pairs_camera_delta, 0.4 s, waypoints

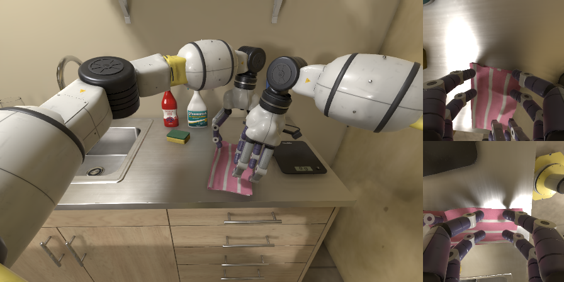R 119 94 698, -24 80 55, -17 52 -84, 45, tips 29 -36 234, 29 35 234, -29 35 234, -29 -35 234. L 95 4 858, -13 89 45, 99 13 2, 91, tips 30 58 235, 29 -58 234, -29 -58 234, -29 58 235. Camera 1408, 0 -84 -54

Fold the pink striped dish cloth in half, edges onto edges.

R: position x=+0 y=+0 z=+0 thumb thumb_x=+0 thumb_y=+0 thumb_z=+0 index index_x=+0 index_y=+0 index_z=+0 middle middle_x=+0 middle_y=+0 middle_z=+0 ring ring_x=+0 ring_y=+0 ring_z=+0 | L: position x=-3 y=+4 z=+3 rotation rx=-3.1 ry=+2.4 rz=-4.6 grip=+1 thumb thumb_x=+0 thumb_y=+1 thumb_z=+0 index index_x=+0 index_y=+0 index_z=+1 middle middle_x=+0 middle_y=+0 middle_z=+1 ring ring_x=+0 ring_y=+0 ring_z=+0
